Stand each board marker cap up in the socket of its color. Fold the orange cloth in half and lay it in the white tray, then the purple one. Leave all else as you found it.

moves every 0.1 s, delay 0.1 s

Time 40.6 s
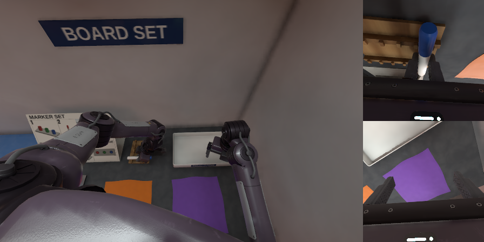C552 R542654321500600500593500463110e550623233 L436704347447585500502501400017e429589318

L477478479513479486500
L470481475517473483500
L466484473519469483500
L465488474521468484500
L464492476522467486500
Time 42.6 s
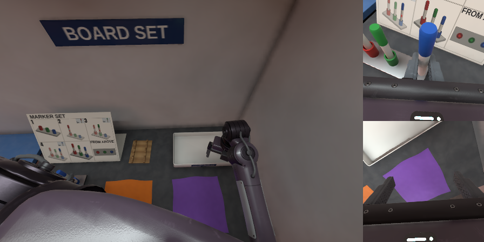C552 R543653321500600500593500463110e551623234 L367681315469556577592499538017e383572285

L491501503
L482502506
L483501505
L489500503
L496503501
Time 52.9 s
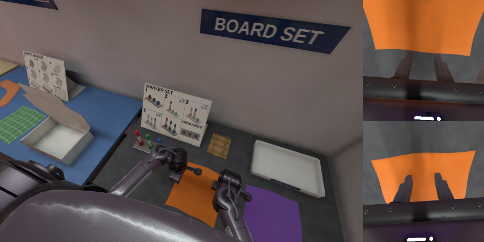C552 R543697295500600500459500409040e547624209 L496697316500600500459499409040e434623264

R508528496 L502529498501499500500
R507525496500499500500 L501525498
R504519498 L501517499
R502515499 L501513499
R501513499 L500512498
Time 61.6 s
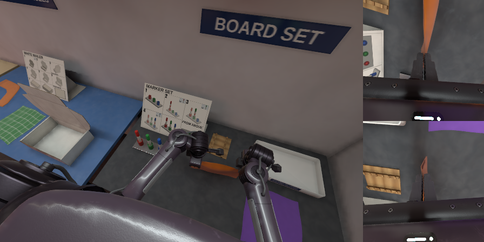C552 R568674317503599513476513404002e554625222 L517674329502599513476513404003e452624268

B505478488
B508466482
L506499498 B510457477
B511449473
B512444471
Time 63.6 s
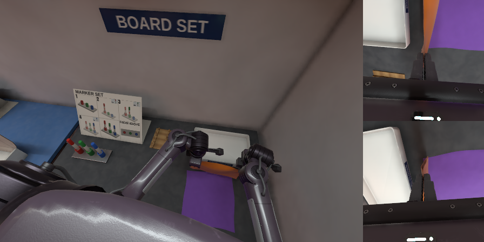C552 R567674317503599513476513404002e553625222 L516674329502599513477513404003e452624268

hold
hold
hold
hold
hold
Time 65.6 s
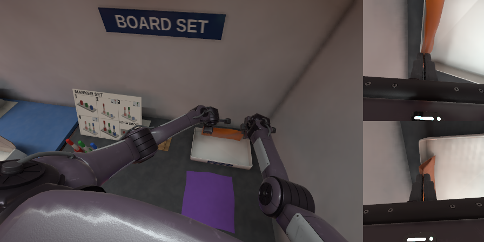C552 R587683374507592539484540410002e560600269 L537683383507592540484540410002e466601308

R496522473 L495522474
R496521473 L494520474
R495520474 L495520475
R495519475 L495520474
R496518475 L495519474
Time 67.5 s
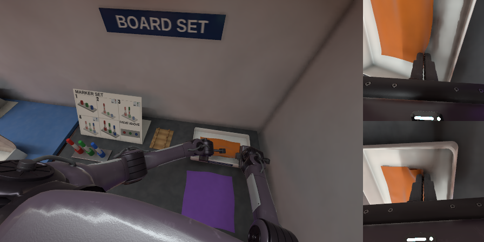C552 R583707347507593537483538409002e553617249 L532708357507593537483538409002e459613297

L499499499
R499499498
hold
hold
hold
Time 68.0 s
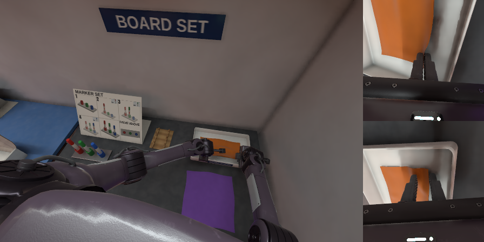C552 R583707347507593537483538409022e553617249 L532708357507593537483538409004e459613297

hold
hold
hold
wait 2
R500487497500500500518 L499486497500500500518
R500475495e500506486 L498474494
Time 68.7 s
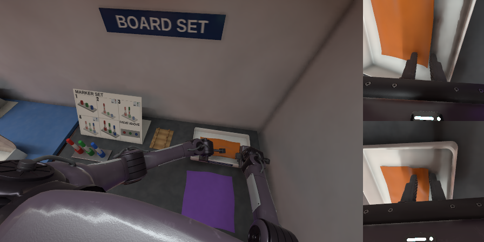C552 R583705347507593537483538409022e552618248 L531706356507593537483538409022e457613297

R496469488498500500500e502508480 L496467488499500500500
R492469479495500501500e499508479 L494466481497500501500
R485476467492500502500 L488473467493499502500
R478485455489499502500 L481483454490499502500
R474493448489499502500 L477491447490499502500
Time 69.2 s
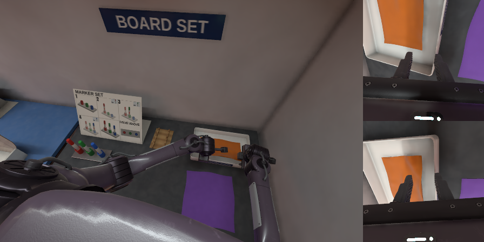C552 R576692333505596526483527405040e550623232 L526691342505596528483529406040e445618289

R473498446490499501500 L475495445490499502500
R473501446490499501500 L474500443490500502500
R474503447490500502500 L475503442490500502500
R474503448490500502500 L475505444489499502500
R476503451490499502500 L476506448489499502500
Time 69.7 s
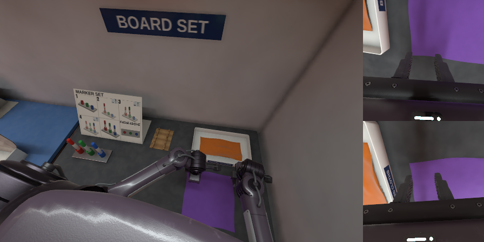C552 R562692305502600509483509402040e549625212 L513690313502599510484510402040e436623267

R482501460492499501500 L480505459491500502500
R488500472494500501500 L487503471494500502500
R494500485 L494502485
hold
hold
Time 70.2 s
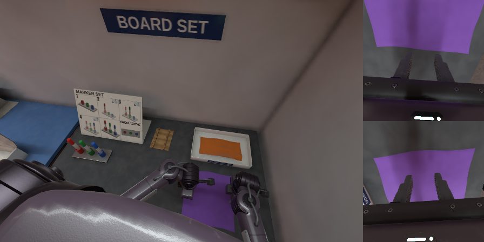C552 R556692293500600500484500401040e550624205 L507692300500600501484501401040e434624256

hold
hold
hold
R500500498 L500500498
hold
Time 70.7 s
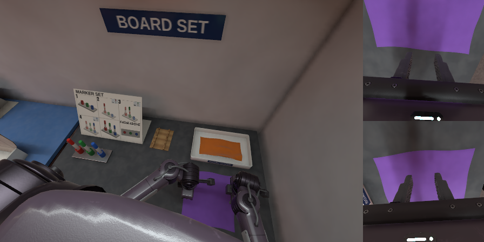C552 R556692293500600500484500401040e550624205 L507692300500600501484501401040e434624256

L500500499
hold
hold
R502509498 L501509499
R505519497500499500500 L502520499500499500500
R508527497 L501529499
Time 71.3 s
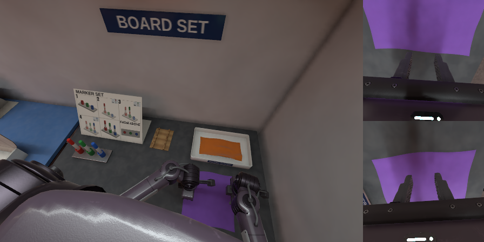C552 R558696293500600500484500401040e548624205 L507697300500600501484501401040e433623260

R508530499500499500500 L502531499
R506526499 L500526499500499499500
R503519499e500501505 L500518499
R501515498 L500515498
R500513498 L500512499
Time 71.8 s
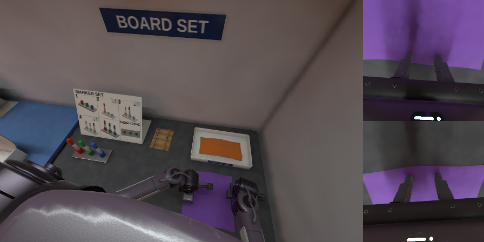C552 R560709292500600500485500401040e546624208 L508709299500600500486500401040e432623266

R500507499 L500507499500500500500
L500504500500500500497
L500504500500500500490
L500504500500500500490
L500504500500500500490
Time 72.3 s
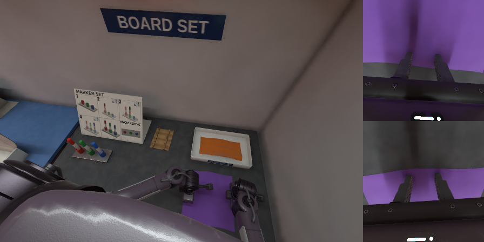C552 R561711293500600500485500401040e546624210 L508711300500600500485500401041e434623269

hold
L499504499500500500506
hold
hold
hold
hold
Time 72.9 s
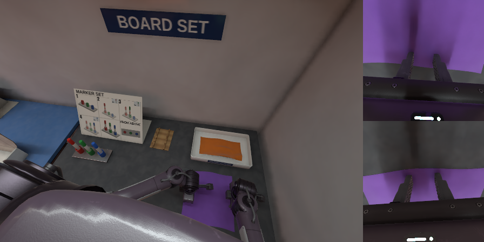C552 R561711293500600500485500401040e546624210 L508711301500600500486500401038e434623269

hold
R500503499500500500490 L499504498500500500490
R500503499500500500490 L499504498500500500490
R500503499500500500490 L499504498500500500490
hold
L499504499500500499490
R500503499500500500490 L499504499500500499490
R500503498500500500490 L499504499500500500490
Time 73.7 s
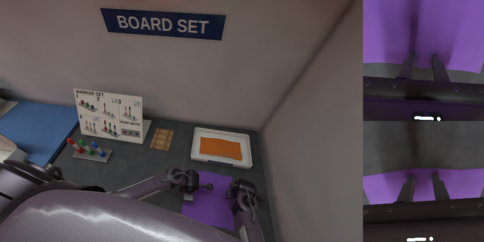C552 R561711293500600500485500401032e546624210 L508711300500600500486500401030e434623268

R500503498500500500490 L499504499500500500490
hold
L499504499500500500490
R500503499500500500490 L499504500500500500490
R500503499500500500490 L499504500500500500493
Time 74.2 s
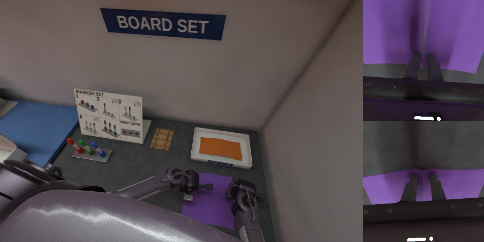C552 R561711293500600500485500401017e546624210 L508711300500600500486500401014e434623268

R500503498500500500492 L499504500500500500493
R499503498500500500493
hold
hold
hold
hold
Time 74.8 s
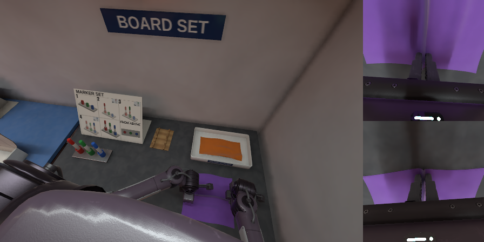C552 R560711293501600500485500401007e546624210 L508711300500600500486500401006e434623269

L498504498500500500490
hold
hold
hold
hold
L498504498
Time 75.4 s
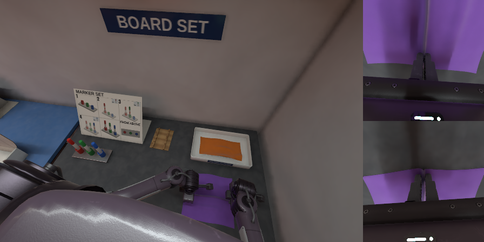C552 R560711293501600500485500401007e546624209 L508711300500600501486501401003e433623269

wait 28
R500491498 L498491498
R501477498 L498478498
R501464499500500501495 L500465499
R500457498 L500458500
R501455501501500500500 L502455504
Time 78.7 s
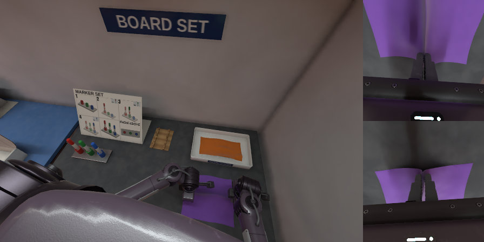C552 R561696292500600500485500401005e548624204 L508697300501600500486500401003e433623260

R505457507 L506456510502501500500
R512463521502501499500 L511462523503501500500
R518469535505501499500 L517468537505501500500
R522474543506501499500 L522474545506501500500
R523477546506501499500 L524479547507501499500
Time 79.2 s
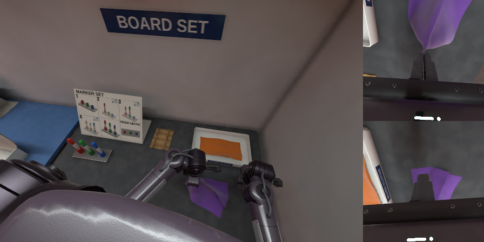C552 R568677306501600507484507402000e553625214 L515678315501600507484507402003e448625259

R522479545506502499500 L525480545507501499500
R520481542506502499500 L523480542507502499500
R517485533505501499500 L518483533505501499500
R512489522504500499500 L512488522504500499500
R506493510 L506494511
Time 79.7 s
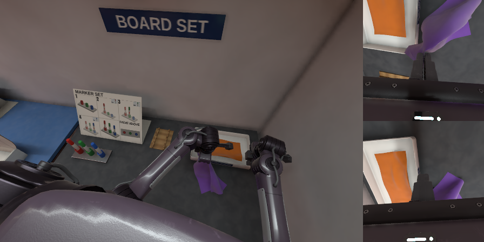C552 R578669326503599516482516403000e555624229 L527669335503599517483517403003e457623274

hold
R499499499501500500500 L499499498
hold
hold
hold
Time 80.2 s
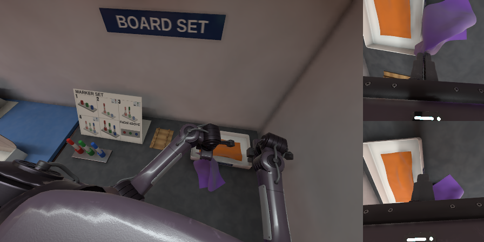C552 R579668327503598517482517403000e555624230 L527668336503598518483518403003e457622275

hold
L499500500
R499500500 L499500500
hold
hold
hold
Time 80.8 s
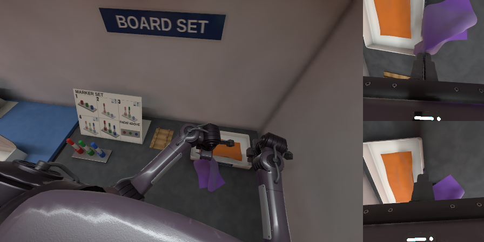C552 R579668327503598517482517403000e555623231 L527669336503598517483518403003e457622275

hold
hold
hold
hold
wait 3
R494508494504508500540e500502487
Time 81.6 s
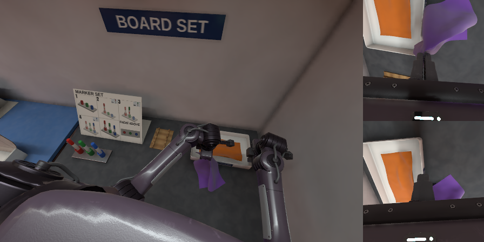C552 R579668327503598517482517403000e555623231 L527669336503598517483518403003e457622275

R487519489508516501540
R477530482512524504540
R468536478516530507540
R461536475519532511540e458495453
R460532473520532515540e452489455
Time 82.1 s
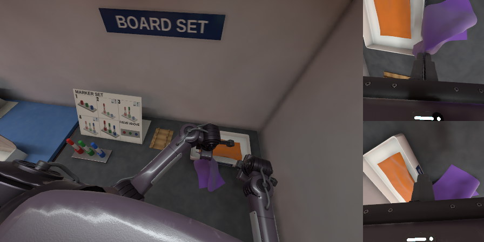C552 R565685318506592538439534428000e543624209 L527669336503598517483518403003e457622276

R460526472519531519540e461485457
R460520472518529522540e477484458
R460515472517527524532e487484462
R462511473515524525500e492485467
R469505479511518522500e493487477
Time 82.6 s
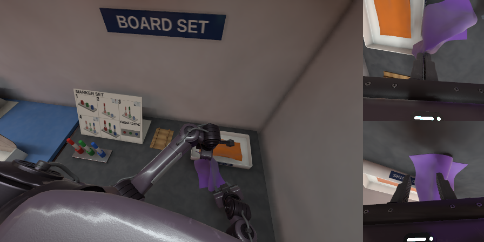C552 R544695303499576565403514482049e530615187 L527669337503598517483518403003e457622276

R478502486508512516500e496491486
R489501493504506508500e499496493
R496500497e501500498
hold
hold
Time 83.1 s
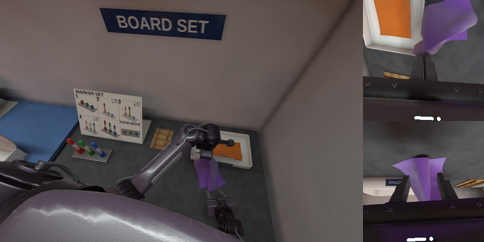C552 R538696300495571570400500493049e529613183 L527669337503598517483518403003e457622276

hold
hold
L497488499502506500500
L494477500503512501500
L492471500504514503500
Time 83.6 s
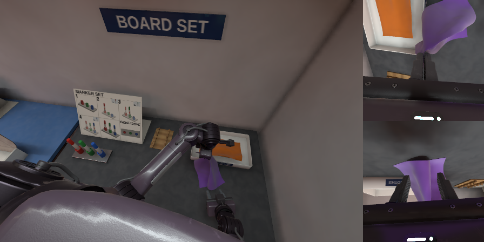C552 R538696299495571570400500493049e529613183 L526664337504598519474520406003e458623274

L490469500505515504500
L487470499505516504500
R499499500501499500500 L484473499505515503500
R492494503505494502500e504501501 L481478499504513503500
R485489506508488503500e503502502 L479482498504512503500
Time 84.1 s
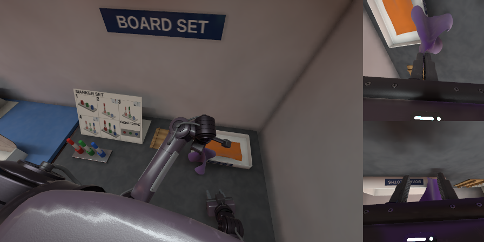C552 R536695300492569572401499489049e529613183 L518649337505596527448525419003e463623265

R481485508511483504500e507505504 L478485496504511503500e496502484
R479483508513480505500e511507507 L477486495503510503500e491503485
R478482507514479505500e518510509 L476486495503509503500e491502485
R478483506514480505500 L477486495503509503500e492501485
R481485505512482504500 L478487496503509503500e493500486
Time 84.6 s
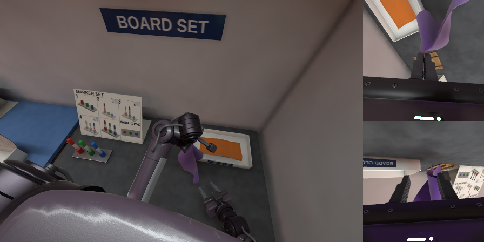C552 R525686305460549578411498455049e537617187 L506641335506595532432527432003e459624256

R484488504509486503500 L481490497503508502500e496500488
R490493502505492502500 L488494498
hold
L499499499500500501500
hold
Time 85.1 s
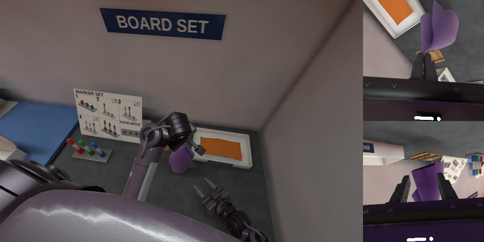C552 R521683306448541575418500443049e543619190 L500638335506594534426527438003e458624252

hold
hold
hold
hold
hold
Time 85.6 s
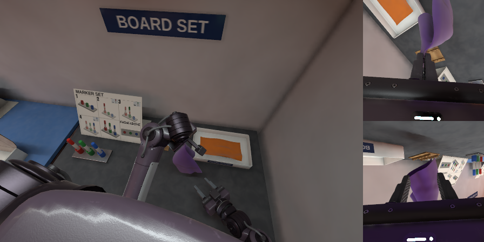C552 R521683306448541575418500443049e542619190 L500638335506594534426527438003e458624252

hold
hold
hold
hold
hold
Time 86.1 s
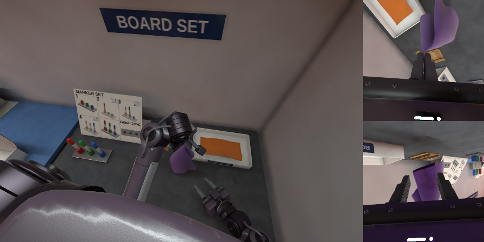C552 R521683306448541575418500443049e542619190 L500638335506594534426527438003e458624252

hold
hold
hold
hold
hold
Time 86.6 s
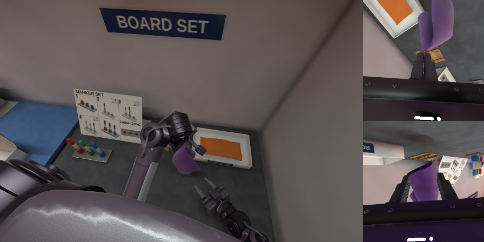C552 R521683306448541575418500443049e542619190 L500638335506594534426527438003e458624252

hold
hold
hold
hold
hold
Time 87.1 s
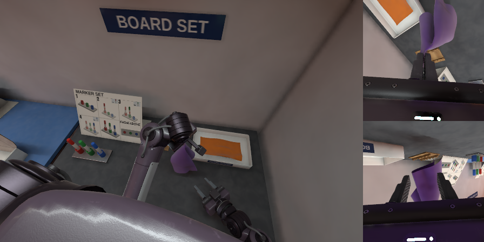C552 R521683306448541575418500443049e542619190 L500638335506594534426527438003e458624252

hold
hold
hold
hold
hold
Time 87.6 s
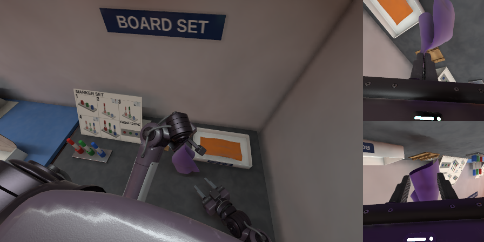C552 R521683306448541575418500443049e542619190 L500638335506594534426527438003e458624252

hold
hold
hold
hold
hold
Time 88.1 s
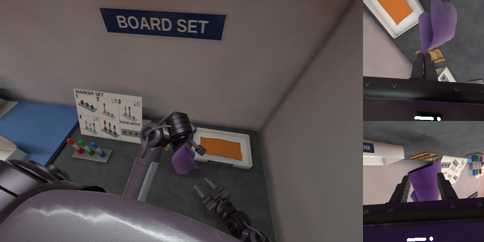C552 R521683306448541575418500443049e542619190 L500638335506594534426527438003e458624252

hold
hold
hold
hold
hold
